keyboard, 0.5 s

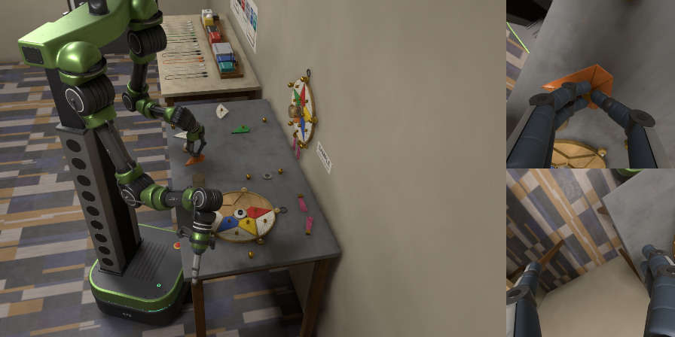R -124 1137 864, 0 100 0, 23 0 97, 126, tips 0 -75 146, 12 74 147, -12 74 147. L -215 1209 1541, 0 100 0, 72 0 70, 0, tips 0 9 144, 12 -8 146, -12 -10 146. Base. Camera 2110, 2 64 77, 100 -4 0

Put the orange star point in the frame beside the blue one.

L> d40 r3 s75 e18 x1
